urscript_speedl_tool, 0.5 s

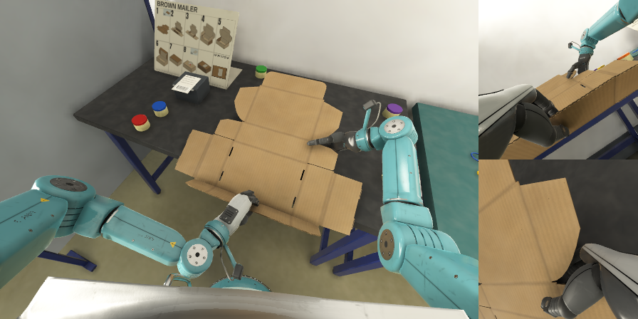R 233 482 408, -97 23 2, 21 84 50, 36, tips 15 21 124, 21 72 126, 4 72 125. L 43 537 221, 47 77 43, -32 61 -73, 0, tips 15 -41 124, 20 -52 124, 4 -53 125. Base. Head 4 54. Camera 1367, 0 81 59, 100 0 0

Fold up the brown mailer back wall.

speedl(in_tool([0.000, 0.000, 0.002, 0.00, 0.00, 0.00]), a=5) # right
rq_move(192) # right
set_thumb([0.001, 0.011, 0.000]) # right
set_index([0.000, -0.019, 0.000]) # right
set_middle([0.000, -0.014, 0.000]) # right
speedl(in_tool([0.000, 0.000, 0.000, 0.00, 0.00, 0.00]), a=5) # left
rq_move(255) # left
set_thumb([0.000, 0.000, 0.000]) # left
set_index([0.000, 0.000, 0.000]) # left
set_middle([0.000, 0.000, 0.000]) # left
set_base([0.000, 0.000, 0.000])
set_head([0.00, 0.00])
